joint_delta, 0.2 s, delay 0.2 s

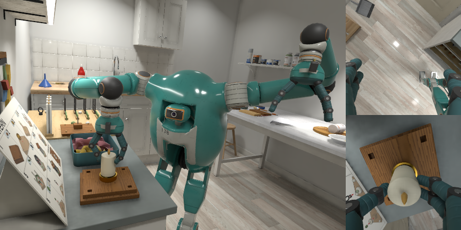R joints 93 45 -60 94 -94 100 128, 498 -93 111, 0 -1 -100, -49 87 0, 40, tips 0 -29 145, 12 28 146, -12 28 146. L joints 117 125 -66 116 -66 101 -67, 325 453 338, 30 0 -95, 0 -100 0, 126, tips 0 75 145, 12 -74 147, -12 -74 147. Torso joints 451. Base. Camera 1094 359 451, -90 -36 -23, -39 92 10

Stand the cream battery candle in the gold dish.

R492499495503493493501485t500516495i500488497m500488497 B500500500
